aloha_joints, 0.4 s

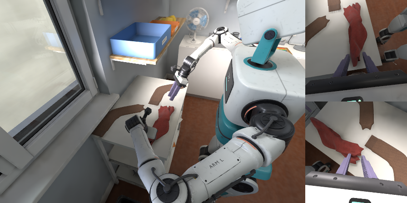R joints 98 67 -118 129 -113 49 43, 418 -205 885, 32 28 -90, 46 -88 -11, 40. L joints 79 50 -95 101 -79 58 -47, 452 128 865, -2 -47 -88, -100 2 1, 49. Torso joints 378. Base. Camera 254 578 1545, 27 -70 -66, -94 -34 -2
[1.373, 0.876, -1.655, 1.756, -1.378, 1.011, -0.829, 0.38, 1.713, 1.177, -2.053, 2.252, -1.965, 0.863, 0.743, 0.31, 0.378, 0.000, 0.000, 0.000]

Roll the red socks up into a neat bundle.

[1.384, 0.878, -1.650, 1.768, -1.376, 1.021, -0.815, 0.38, 1.731, 1.175, -2.052, 2.207, -1.814, 0.831, 0.353, 0.31, 0.378, 0.000, 0.000, 0.000]
